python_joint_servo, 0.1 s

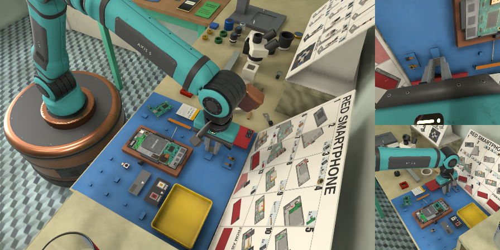R joints 4 23 84 0 73 -97, 877 -50 19, 0 0 -100, -100 -6 0, 15. Camera 1005 -427 639, -30 53 -80, 86 52 2
arm.servo_j([0.061, 0.406, 1.463, -0.001, 1.268, -1.694])
arm.gripper.move(0.015)

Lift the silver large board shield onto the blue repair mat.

arm.servo_j([0.061, 0.408, 1.461, -0.001, 1.269, -1.695])
arm.gripper.move(0.030)
